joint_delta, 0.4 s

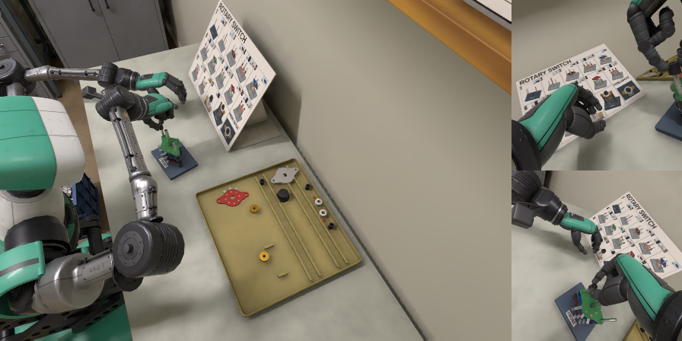R joints 146 23 -83 107 91 -70 53, 483 107 132, 6 7 -100, 77 64 9, 1, tips 15 35 125, 17 58 126, 7 44 65, -10 42 58, -22 41 52. L joints 112 98 -78 134 76 -21 34, 569 224 78, 50 -43 -75, -75 22 -63, 20, tips 15 -30 124, 21 -64 125, 4 -65 125, -12 -65 122, -27 -67 109. Torso joints 49. Base. Camera 432 -577 806, 27 51 -82, 89 -45 2

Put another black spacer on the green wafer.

R500500500500500500500502t500498500i499501500m500500500r500499500l500500500 L500500500500500500500501t500500500i500500500m500500500r500500500 B500500500
